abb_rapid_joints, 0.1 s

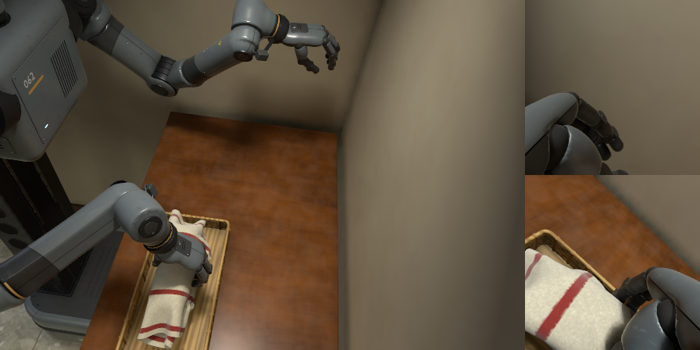R joints 3 59 -20 135 43 -86 43, 439 -246 112, -28 -3 -96, 95 10 -28, 74, tips 17 -1 124, 27 90 125, 6 88 125, -16 86 121. L joints 36 14 -9 104 -12 -78 26, 696 228 343, 48 15 -86, -85 -14 -50, 21, tips 16 -28 123, 25 -65 125, 6 -65 124, -14 -66 121. Torso joints 676. Base. Camera 609 -643 943, -2 64 -77, 99 12 8
T_ROB_R: MoveAbsJ [3.4,59.2,-20.2,135.0,43.1,-85.7,42.7], vmax, fine, tool0;
T_ROB_R: g_MoveTo 73.8;
T_ROB_R: Set_thumb [17.3,-1.3,124.4];
T_ROB_R: Set_index [27.5,90.1,125.3];
T_ROB_R: Set_middle [5.6,87.9,124.8];
T_ROB_R: Set_ring [-16.1,86.1,121.2];
T_ROB_L: MoveAbsJ [36.5,13.7,-8.7,104.3,-12.0,-77.9,25.8], vmax, fine, tool0;
T_ROB_L: g_MoveTo 20.6;
T_ROB_L: Set_thumb [16.5,-27.9,123.2];
T_ROB_L: Set_index [25.1,-64.8,125.0];
T_ROB_L: Set_middle [5.6,-65.2,124.3];
T_ROB_L: Set_ring [-14.2,-65.5,121.1];
Set_torso [676.3];
Set_base [0.0,0.0,0.0];

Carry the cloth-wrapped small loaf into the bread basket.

T_ROB_R: MoveAbsJ [-0.1,60.1,-19.5,136.2,42.8,-85.0,42.3], vmax, fine, tool0;
T_ROB_R: g_MoveTo 59.1;
T_ROB_R: Set_thumb [17.2,7.2,125.5];
T_ROB_R: Set_index [27.1,87.3,125.6];
T_ROB_R: Set_middle [5.6,82.9,124.2];
T_ROB_R: Set_ring [-15.8,84.5,121.2];
T_ROB_L: MoveAbsJ [36.4,13.7,-8.7,104.4,-12.0,-77.9,25.8], vmax, fine, tool0;
T_ROB_L: g_MoveTo 21.0;
T_ROB_L: Set_thumb [16.6,-27.6,122.9];
T_ROB_L: Set_index [25.2,-64.7,125.0];
T_ROB_L: Set_ring [-13.8,-64.7,121.2];
